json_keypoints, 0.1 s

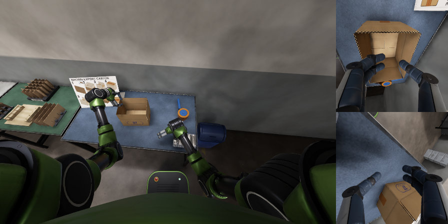R 432 45 112, -9 64 -77, -50 64 59, 46, tips 0 -33 146, 12 31 147, -12 31 146. L 648 374 265, 20 -24 -95, 98 0 21, 30, tips 0 24 145, 12 -23 146, -12 -23 146. Base. Head 0 57. Camera 100 -2 961, 54 0 -84, 0 -100 0
{"right": {"points": [442.6, -31.2, 204.3, 448.7, 24.2, 93.0, 415.3, 66.4, 132.0], "thumb": [0.0, -32.6, 146.0], "index": [11.5, 30.7, 146.6], "middle": [-11.5, 31.3, 146.5]}, "left": {"points": [623.8, 402.3, 379.4, 672.7, 373.7, 270.7, 623.4, 373.8, 260.2], "thumb": [0.0, 24.4, 145.1], "index": [11.5, -23.1, 146.4], "middle": [-11.5, -23.0, 146.2]}, "base": [0.0, 0.0, 0.000], "head": [0.000, 0.996]}

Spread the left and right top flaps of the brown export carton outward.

{"right": {"points": [445.6, -28.7, 203.3, 451.5, 26.5, 91.8, 418.2, 68.8, 130.8], "thumb": [0.0, -33.2, 145.9], "index": [11.5, 30.4, 146.5], "middle": [-11.5, 31.6, 146.7]}, "left": {"points": [627.3, 405.2, 376.8, 675.8, 376.4, 268.0, 626.5, 376.5, 257.6], "thumb": [0.0, 24.7, 145.2], "index": [11.5, -22.9, 146.3], "middle": [-11.5, -23.8, 146.3]}, "base": [0.3, 0.3, 0.000], "head": [0.003, 0.996]}
